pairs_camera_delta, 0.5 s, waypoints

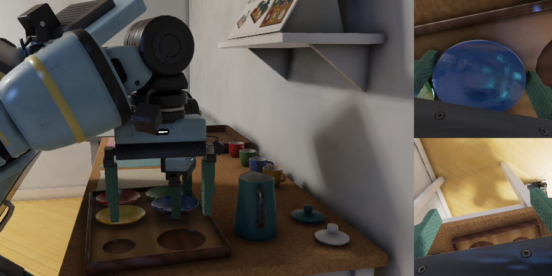R -60 92 534, 0 98 20, -98 4 -19, 110. L -57 152 936, 0 98 20, -16 19 -97, 107. Base. Camera 378, 0 -98 -20

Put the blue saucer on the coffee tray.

R: position x=+0 y=+0 z=+0 | L: position x=-1 y=+9 z=+3 grip=-6 | base forward=+0 left=+0 turn_left=+0.0
